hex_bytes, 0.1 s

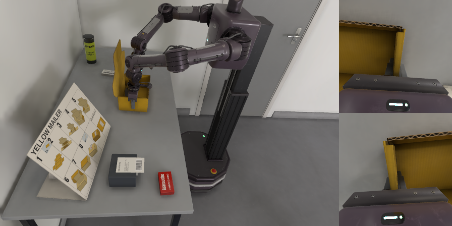R -126 829 1253, 0 100 0, 2 0 -100, 9. L -122 816 1003, -1 100 0, 1 0 -100, 9. Base. Camera 855, 7 64 76, 99 -11 0

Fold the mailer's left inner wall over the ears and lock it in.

7F9802804800800800EDC7FA7FE829800800800EAD800800800
